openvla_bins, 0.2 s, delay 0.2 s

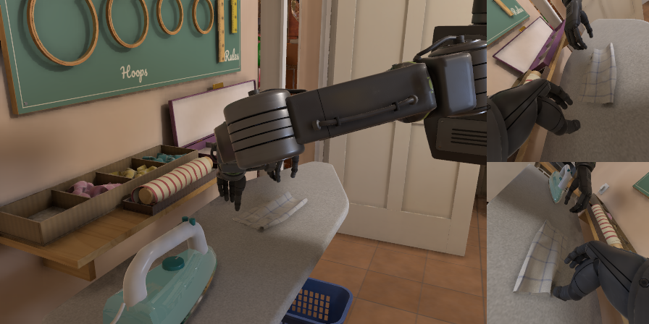R 121 41 1214, -1 95 30, -82 16 -55, 46, tips 12 10 104, 18 69 105, 3 69 105, -10 69 102, -23 71 92. L -16 96 1011, 0 92 38, 8 38 -92, 30, tips 12 -18 105, 18 -60 105, 3 -61 105, -11 -61 102, -23 -63 92. Base. Camera 1366, 0 -95 -30

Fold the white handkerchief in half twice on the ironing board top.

125 136 117 128 114 125 190 129 126 128 128 130 128 128 130 128 128 130 128 127 130 127 128 128 128 128 128 128 95 128 128 128 128 128 128 128 128 128 128 128 128 128 128 128 128 128 128
